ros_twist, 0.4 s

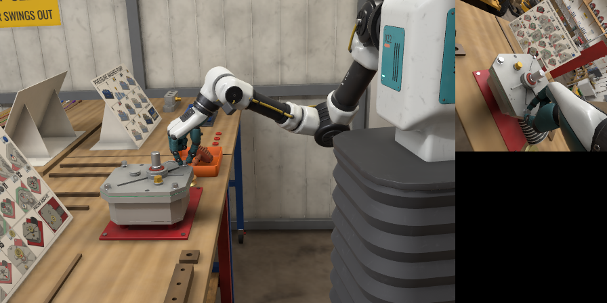R 459 -354 1019, 6 -17 -98, 96 29 1, 0, tips 15 36 124, 16 58 126, 7 44 67, -9 40 59, -21 41 53. Base. Camera 444 833 1442, -8 -94 -32, -99 10 -4

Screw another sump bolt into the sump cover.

twist: {linear: {x: 0.001, y: 0.000, z: 0.000}, angular: {x: 0.61, y: -0.15, z: -2.03}}
gripper: {position: 0.000}
thumb: {thumb_x: 0.000, thumb_y: 0.000, thumb_z: 0.000}
index: {index_x: 0.000, index_y: 0.000, index_z: 0.000}
middle: {middle_x: 0.000, middle_y: 0.000, middle_z: -0.008}
ring: {ring_x: -0.002, ring_y: 0.003, ring_z: -0.006}
little: {little_x: -0.001, little_y: 0.002, little_z: -0.006}
cmd_vel: {linear: {x: 0.000, y: 0.000}, angular: {z: 0.000}}
